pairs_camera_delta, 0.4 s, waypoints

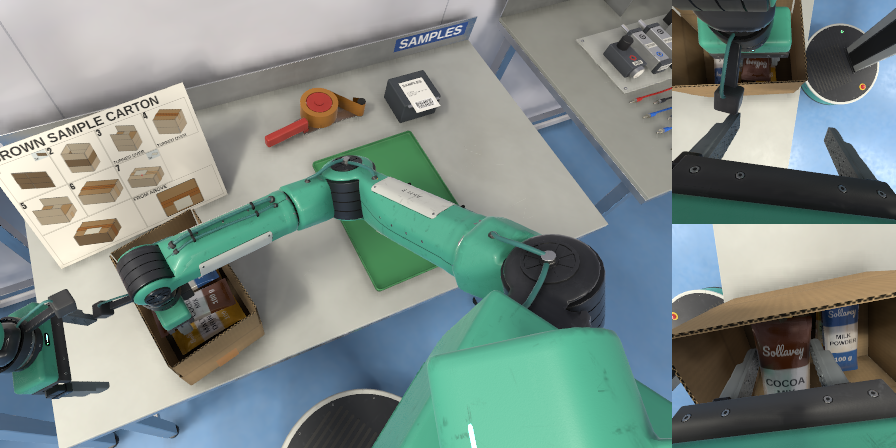R -304 174 892, -7 46 88, -57 -75 35, 60. L -376 198 714, 28 32 91, 38 83 -41, 100. Base. Camera 1051, 7 -46 -88

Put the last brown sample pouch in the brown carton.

R: position x=-3 y=+39 z=+70 rotation rx=+0.1 ry=+0.1 rz=+0.0 grip=-12 | L: position x=+0 y=+0 z=+0 rotation rx=-0.1 ry=+0.0 rz=+0.0 | base forward=+0 left=+0 turn_left=+0.0
